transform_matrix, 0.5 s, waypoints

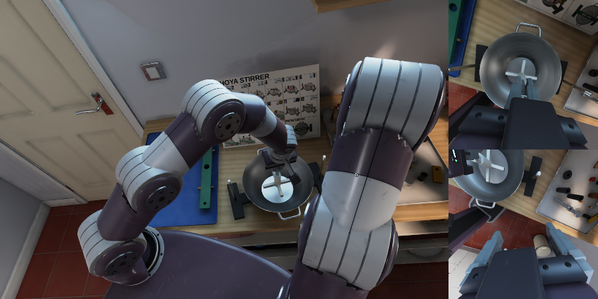R 450 -221 272, 0 0 -100, 84 -55 0, 93. L 475 -26 180, 22 14 -97, 53 -85 0, 13. Base. Camera 29 -152 937, 49 34 -80, 35 -92 -18
right matrix: 0.550 0.835 -0.002 0.450 0.835 -0.550 0.001 -0.221 0.000 -0.003 -1.000 0.272; gripper: 0.093
left matrix: 0.822 0.526 0.216 0.475 0.508 -0.850 0.136 -0.026 0.255 -0.002 -0.967 0.180; gripper: 0.013
base: 0.000 0.000 0.000

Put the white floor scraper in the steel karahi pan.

right matrix: 0.550 0.835 -0.003 0.450 0.835 -0.550 0.001 -0.221 -0.001 -0.002 -1.000 0.272
left matrix: 0.823 0.525 0.218 0.476 0.507 -0.851 0.134 -0.025 0.256 0.000 -0.967 0.153; gripper: 0.000
